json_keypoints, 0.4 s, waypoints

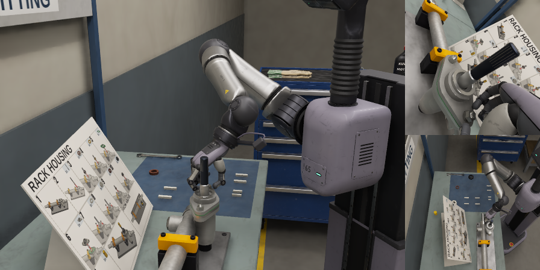R 386 -55 136, 0 0 -100, 100 -4 0, 15, tips 14 20 91, 14 59 91, 5 37 62, -8 34 56. Base. Camera 782 759 572, -41 -86 -31, -90 43 -1
{"arm": {"points": [386.3, -55.1, 256.2, 368.6, -54.2, 136.2, 403.9, -55.8, 136.2], "thumb": [13.8, 20.1, 90.7], "index": [14.0, 59.0, 91.1], "middle": [5.3, 37.0, 62.0], "ring": [-8.2, 34.1, 55.6]}, "base": [0.0, 0.0, 0.000]}

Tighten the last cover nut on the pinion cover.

{"arm": {"points": [385.3, -55.7, 256.8, 372.1, -55.1, 136.8, 398.8, -56.5, 136.8], "thumb": [14.8, 25.1, 90.7], "index": [14.7, 51.5, 91.8], "middle": [5.3, 36.7, 61.6], "ring": [-8.2, 34.1, 55.7]}, "base": [0.0, 0.1, 0.000]}
